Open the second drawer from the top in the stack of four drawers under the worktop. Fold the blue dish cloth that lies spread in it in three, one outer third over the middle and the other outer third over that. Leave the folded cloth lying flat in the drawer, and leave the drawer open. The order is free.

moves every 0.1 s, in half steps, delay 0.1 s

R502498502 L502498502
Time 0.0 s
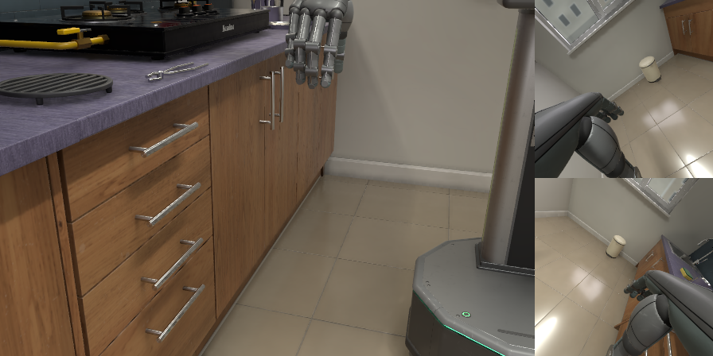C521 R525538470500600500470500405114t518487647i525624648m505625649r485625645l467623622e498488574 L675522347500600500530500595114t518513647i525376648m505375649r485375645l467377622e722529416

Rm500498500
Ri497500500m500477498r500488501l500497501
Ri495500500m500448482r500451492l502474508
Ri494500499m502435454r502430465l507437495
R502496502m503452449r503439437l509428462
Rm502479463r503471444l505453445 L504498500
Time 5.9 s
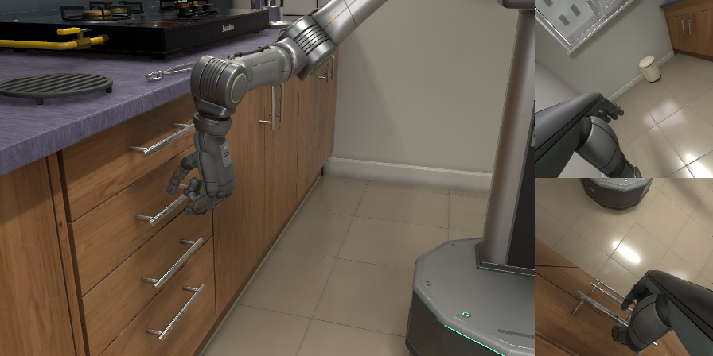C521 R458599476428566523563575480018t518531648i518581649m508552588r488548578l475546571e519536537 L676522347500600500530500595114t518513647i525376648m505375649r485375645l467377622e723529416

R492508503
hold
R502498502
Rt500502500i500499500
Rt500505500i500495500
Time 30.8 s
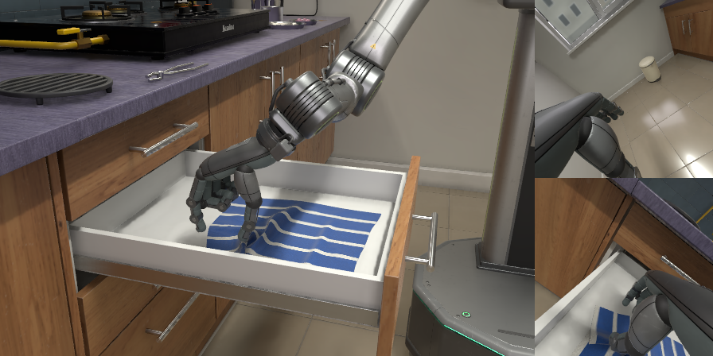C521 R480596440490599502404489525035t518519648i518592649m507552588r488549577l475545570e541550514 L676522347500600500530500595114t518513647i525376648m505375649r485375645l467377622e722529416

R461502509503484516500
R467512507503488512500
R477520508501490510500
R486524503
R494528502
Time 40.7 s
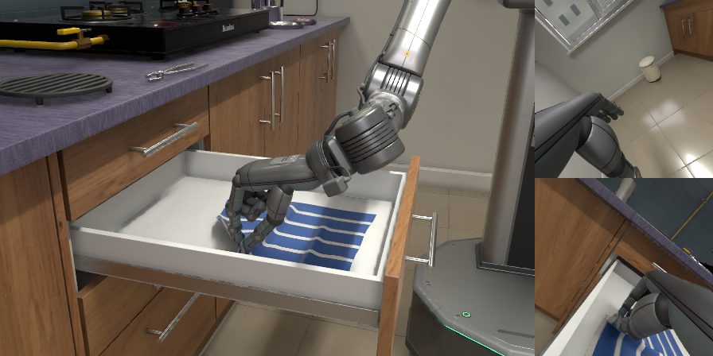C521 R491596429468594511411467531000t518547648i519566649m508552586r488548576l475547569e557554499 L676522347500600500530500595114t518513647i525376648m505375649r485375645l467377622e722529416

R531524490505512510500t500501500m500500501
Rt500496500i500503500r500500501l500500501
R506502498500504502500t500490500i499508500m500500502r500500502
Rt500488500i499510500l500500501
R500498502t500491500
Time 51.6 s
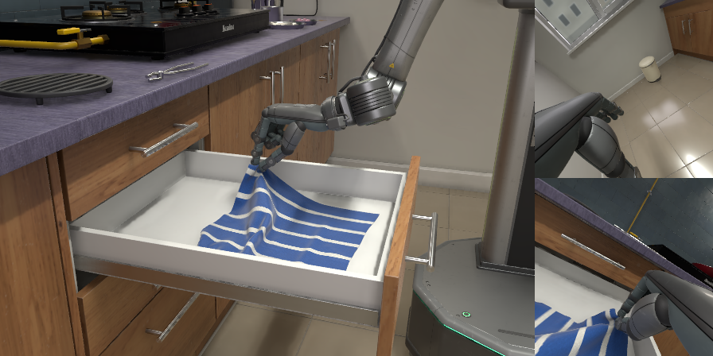C521 R494587495452587512424452543000t518546648i519563650m507552586r488548577l475547570e564565560 L676522347500600500530500595114t518513647i525376648m505375649r485375645l467377622e722529416

R472532520504526506500
R475534516504524504500
R479536512504522504500
R484536503502516502500
R489536493502512502500
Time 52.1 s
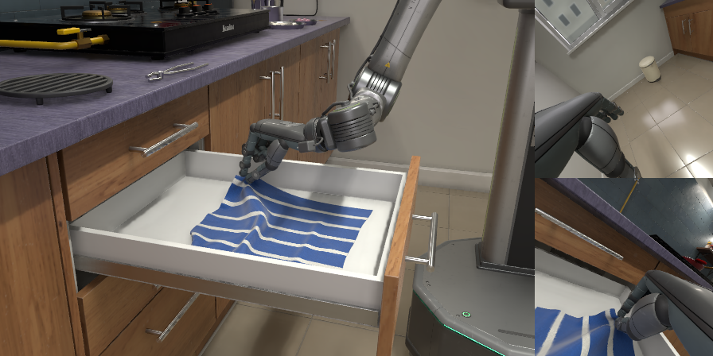C521 R488595499451584523435447555000t518546648i519563650m507552586r488548577l475547570e560564554 L676522347500600500530500595114t518513647i525376648m505375649r485375645l467377622e722529416

R491532481
R496528474
R498520470
R500514474
R499508484
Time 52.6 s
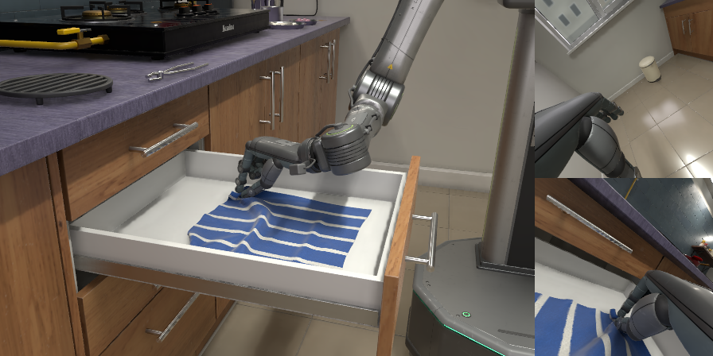C521 R487602494452584526438447558000t518546648i519563650m507552586r488548577l475547570e560565546 L676522347500600500530500595114t518513647i525376648m505375649r485375645l467377622e722529416

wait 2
R502498500
hold
R502498502
R501498516496498496500
R499498532493496491500
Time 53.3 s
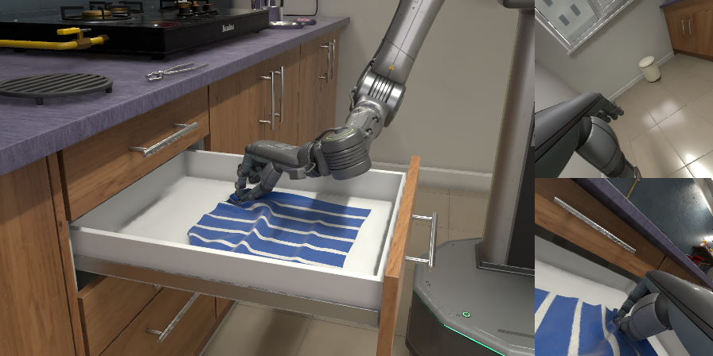C521 R486603493452584525438447558000t518546648i519563650m507552586r488548577l475547570e560565544 L676522347500600500530500595114t518513647i525376648m505375649r485375645l467377622e722529416

R498498544489494489500
R498496544489494489500
R500496530493496491500t500499500i500502500m500500501r500500501
Rt500493500i499509500l500500501
Rt500489500i498514500m500500502r500500502
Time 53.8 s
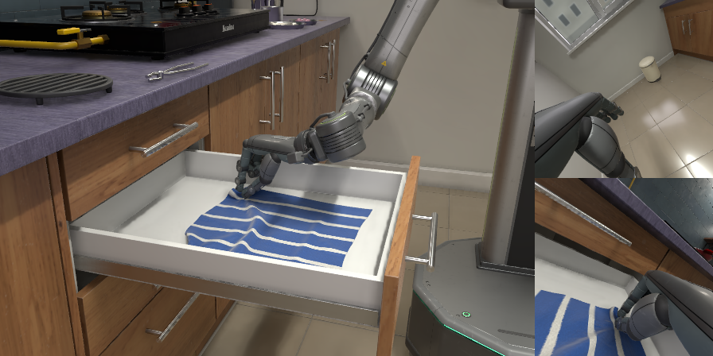C521 R486603500457589518432455558000t518546648i519564650m507552587r488548577l475547570e558563555 L676522347500600500530500595114t518513647i525376648m505375649r485375645l467377622e722529416

Rt500489500l500500501
Rt500491500i499507499
R502500502t500491500
hold
Rt500492501
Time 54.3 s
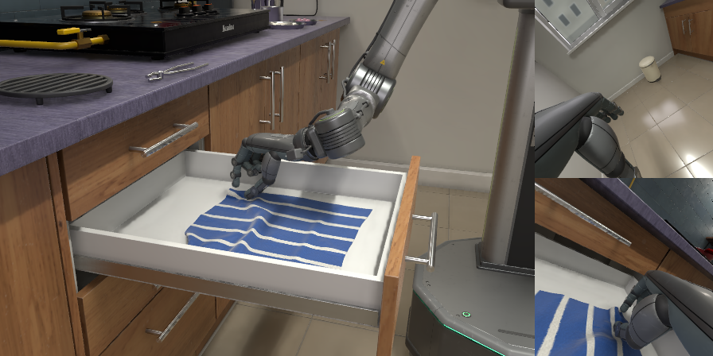C521 R486602500458589518432456558009t518537647i518576649m507552589r488548579l475546571e557563556 L676522347500600500530500595114t518513647i525376648m505375649r485375645l467377622e722529416

hold
R502500500t500489502i500504501
R502490500498498496500t500488502
R504476496497494492500t499487502i500504500
R503464492495488488500
R501458484495484486500t499498500
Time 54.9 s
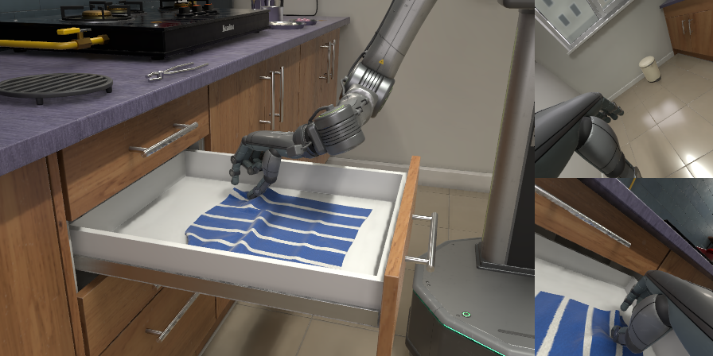C521 R487601500460590516430458558021t518527648i518580650m507552589r488548579l475546571e556562557 L676522347500600500530500595114t518513647i525376648m505375649r485375645l467377622e722529416

R498462474497478484500t500505499
R493470461499472484500t500507499
R488482451501466484500
R483488442501464484500
R481494438501462486500
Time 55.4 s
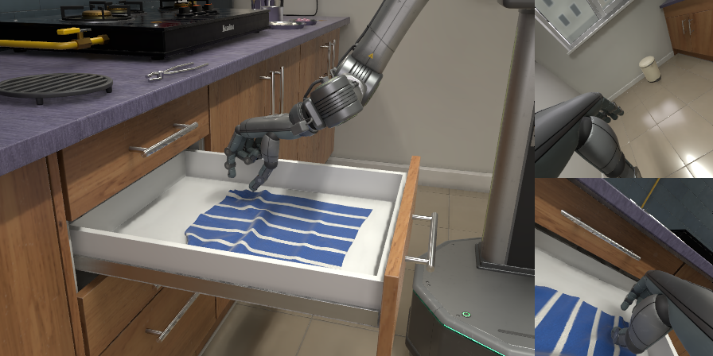C521 R486594493469595509416468544020t518529648i518581649m507552589r488548579l475546571e549559559 L676522347500600500530500595114t518513647i525376648m505375649r485375645l467377622e722529416

R479496436501460486500
R481496436501460486500
R481494436501458486500
R481494436501458486500
R479496438501460486500
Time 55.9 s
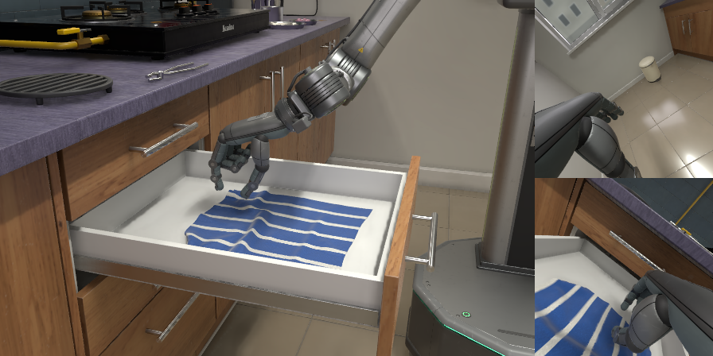C521 R482594478478598503404478515019t518530648i518581649m507552589r488548579l475546571e541554556 L676522347500600500530500595114t518513647i525376648m505375649r485375645l467377622e722529416

R479496436501460486500
R479496436501460486500
R481496436501460486500
R479496436501460486500
R481496436501460486500
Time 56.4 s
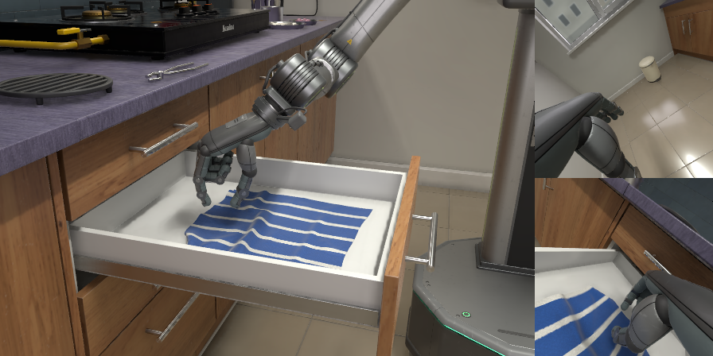C521 R478594463489599500402489484019t518530648i518581649m507552589r488548579l475546571e532549551 L676522347500600500530500595114t518513647i525376648m505375649r485375645l467377622e722529416

R481496438501462486500
R484496447501466488500
R487496459501474492500
R492494475500484496500
R497496490
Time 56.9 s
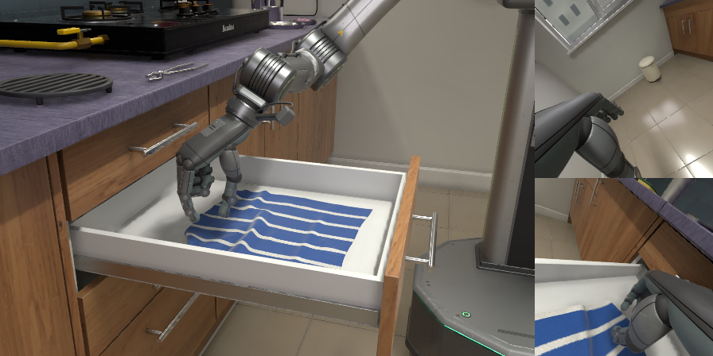C521 R474594450499600501410500457019t518530648i518581649m507552589r488548579l475546571e525543544 L676522347500600500530500595114t518513647i525376648m505375649r485375645l467377622e722529416

hold
R502498500498500500500
hold
hold
R525496514
R548498528500502500500
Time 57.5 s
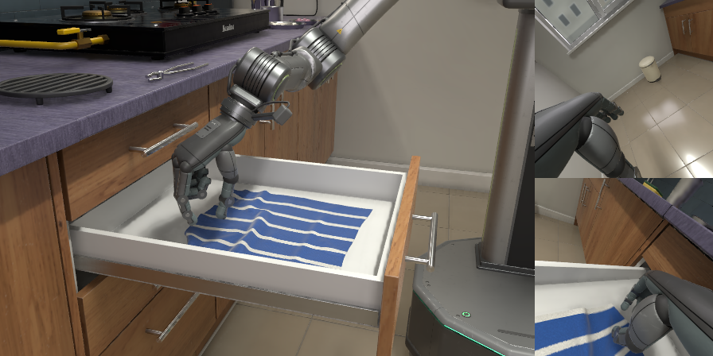C521 R473594448500600500411500454019t518530648i518581649m507552589r488548579l475546571e524543543 L676522347500600500530500595114t518513647i525376648m505375649r485375645l467377622e723529416

R575498542500504502500
R590498551500506502500
R600498558500508502500
R605500561500508500500
R607500561500506500500
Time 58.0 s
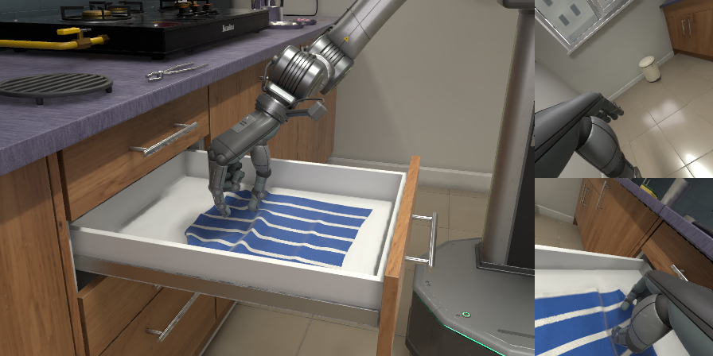C521 R489593457499600499410499457019t518530648i518581649m507552589r488548579l475546571e532548554 L676522347500600500530500595114t518513647i525376648m505375649r485375645l467377622e723529416

R609500561500506502500
R609500563500506502500
R609500563500508500500
R609500563500508500500
R607500561
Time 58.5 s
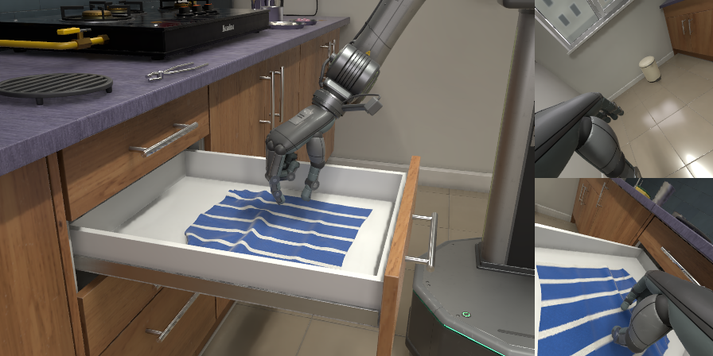C521 R513594471497600498407497462019t518530648i518581649m507552589r488548579l475546571e551558566 L676522347500600500530500595114t518513647i525376648m505375649r485375645l467377622e722529416

R606502559502506502500
R600500556502506502500
R588500549500506500500
R573500542500504500500
R544500526
